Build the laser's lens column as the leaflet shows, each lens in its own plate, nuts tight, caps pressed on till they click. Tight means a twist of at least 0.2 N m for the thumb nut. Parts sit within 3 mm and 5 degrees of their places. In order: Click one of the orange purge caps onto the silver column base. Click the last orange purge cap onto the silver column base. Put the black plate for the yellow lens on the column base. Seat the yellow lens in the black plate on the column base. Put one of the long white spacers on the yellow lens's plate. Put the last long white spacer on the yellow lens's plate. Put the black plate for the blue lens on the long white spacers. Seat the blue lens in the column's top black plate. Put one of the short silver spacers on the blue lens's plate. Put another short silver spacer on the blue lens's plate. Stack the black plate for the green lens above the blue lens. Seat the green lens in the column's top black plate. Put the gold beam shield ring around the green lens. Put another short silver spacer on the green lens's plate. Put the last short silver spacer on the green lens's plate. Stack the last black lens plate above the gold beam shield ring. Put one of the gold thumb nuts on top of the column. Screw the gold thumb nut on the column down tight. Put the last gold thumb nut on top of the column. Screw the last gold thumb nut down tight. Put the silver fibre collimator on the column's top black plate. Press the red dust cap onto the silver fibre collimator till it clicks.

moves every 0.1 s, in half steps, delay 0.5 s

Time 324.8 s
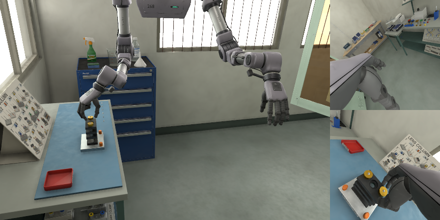C524 R412639539500600501434500425035t515522624i523571625m505572625r489540564l473538559e442577635 L605607486500600500499500600096t515512623i526395624m505394625r484394622l460398603e585564588

R502500499499390498500
R502500499501392497500
R499498498500390496500
R500498500500392496500
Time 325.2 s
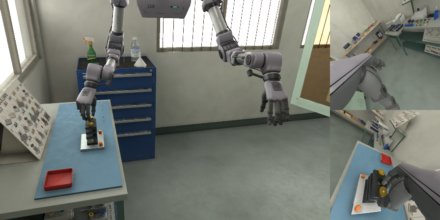C524 R412639539499600501508501400035t515522624i523571625m505572625r489540566l473538559e423574641 L605607486500600500499500600096t515512623i526395624m505394625r484394622l460398603e585564588

R500498500501390497500
R502500499502390496500
R501500497503388498500
R502500499503388498500
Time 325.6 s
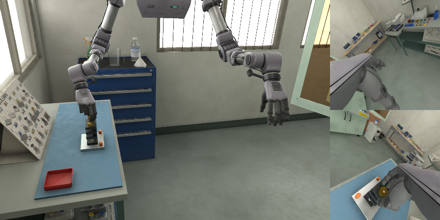C524 R412639539499600500577501436035t515522624i523571625m505572625r489540566l473538559e405569631 L605607486500600500499500600096t515512623i526395624m505394625r484394622l460398603e585564588

R502500499502388499500
R502498499503398501500
R503498498504434500500
R502498499504476500500
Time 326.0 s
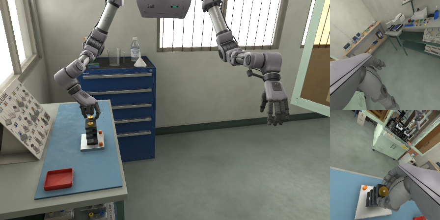C524 R412640539499600499600501500035t515522624i523571625m505572625r489540566l473538559e406569611 L605607486500600500499500600096t515512623i526395624m505394625r484394622l460398603e585564588

R498498501
hold
hold
hold
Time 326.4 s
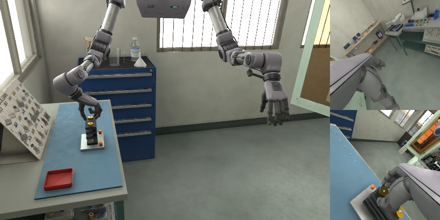C524 R413640539501600500578500563035t515522624i523571625m505572625r489540566l473538559e418569593 L606607486500600500499500600096t515512623i526395624m505394625r484394622l460398603e585564588

R500500500500506500500t500503500i500498500m500496500
R500500500500512500500t500504500i500496500m500495500
R498500501500514500500t500504500m500495500
R498500501498514501500t500504500i500496500m500495500
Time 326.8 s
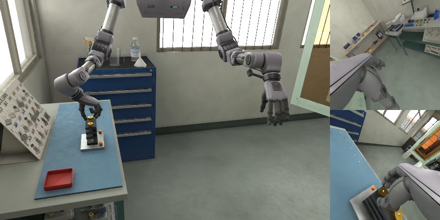C524 R412640539500600501577499564035t515522624i523571625m505572625r489540566l473538559e418569592 L605607486500600500499500600096t515512623i526395624m505394625r484394622l460398603e585564588

R500500500500516500500t500504500i500496500m500496500
R500502500500526500500i500496500
R500502500500556500500t500501500i500501500m500499500
R501502502500588500500t501512497i500496499m500494498r500500498l500500499
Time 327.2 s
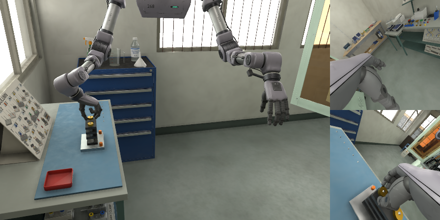C524 R412640539500600500581500558027t515526624i522568625m505567625r489540566l473538559e417569594 L605607486500600500499500600096t515512623i526395624m505394625r484394622l460398603e585564588

R501500502500602500500t502525492i499490497m500489495r500500497l500500497
R501500502499606498500t503530488i499487495m500486493
R501500502497608499500t504526490i499489496m500487494r500500497
R502500499497610499500t504525491i499488497m500487495r500500497l500500498
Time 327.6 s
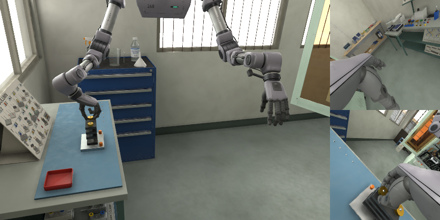C524 R412640539499600500592500538023t515527624i522565625m505564626r489540566l473538559e413570599 L606607486500600500499500600096t515512623i526395624m505394625r484394622l460398603e585564588

R502500499497608499500t504523492i499489497l500500498
R502500499497608499500t504522492m500488495r500500497l500500498
R502500499498606501500t504520494i499491498m500490496l500501498
R502500499498610501500t503517495i499493498m500492497r500501497l500501498
